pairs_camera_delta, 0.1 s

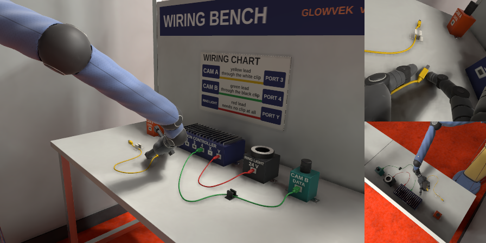R -113 134 1308, -35 30 88, 78 -43 46, 76, tips 0 -28 177, 15 127 155, -15 14 178. Base. Camera 518, 1 -96 -28

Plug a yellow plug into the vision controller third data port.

position x=+0 y=+0 z=+0 grip=-2 thumb thumb_x=+0 thumb_y=+1 thumb_z=-1 index index_x=+0 index_y=+1 index_z=+0 middle middle_x=+0 middle_y=-8 middle_z=-3 | base forward=+0 left=+0 turn_left=+0.0
